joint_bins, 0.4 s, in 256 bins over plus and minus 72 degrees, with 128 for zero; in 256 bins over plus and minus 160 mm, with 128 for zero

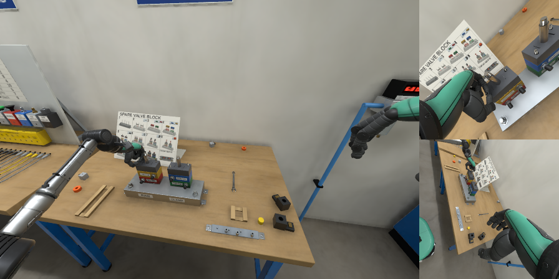R joints 96 113 -50 132 122 -84 -2, 269 -330 445, -1 0 -100, 87 50 -1, 62, tips 15 8 124, 21 85 125, 4 85 125, -13 85 122, -28 88 109. L joints 55 28 -29 64 50 -68 -15, 657 249 160, -1 0 -100, -91 42 1, 0, tips 19 -38 105, 18 -60 108, 7 -44 71, -9 -40 63, -21 -40 56. Torso joints 322. Base. Camera 115 -10 602, 85 -10 -52, -11 -99 1

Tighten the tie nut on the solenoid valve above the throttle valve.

128 128 128 128 128 128 128 165 128 128 128 128 128 128 128 128 128 128 128 128 128 128 128 139 123 129 105 147 119 83 0 128 129 129 128 128 129 128 128 125 128 128 126 128 128 127 128 128 128 128
